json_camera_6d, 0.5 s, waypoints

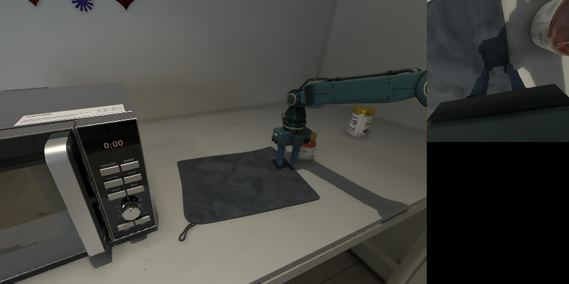R 252 65 693, 0 89 46, 98 -9 19, 40. Camera 406, 0 -89 -46
{"arm": {"position": [0.252, 0.065, 0.693], "rotation": [-0.208, -0.449, 0.869, 0.978, -0.094, 0.186], "gripper": 0.040}}

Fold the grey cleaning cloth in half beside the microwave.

{"arm": {"position": [0.253, 0.079, 0.702], "rotation": [-0.208, -0.451, 0.868, 0.978, -0.094, 0.186], "gripper": 0.040}}
